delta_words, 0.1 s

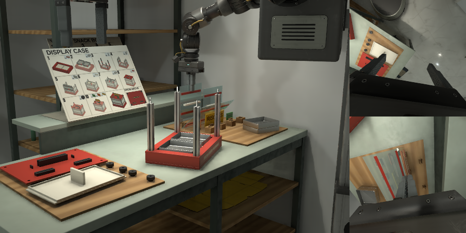R 71 274 1788, 0 100 0, -75 0 66, 4. L -180 27 832, 0 100 0, -38 0 -93, 110. Base. Camera 454, 0 22 98, 100 0 0

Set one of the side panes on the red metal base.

R up 25 away 1 close 4 L right 0
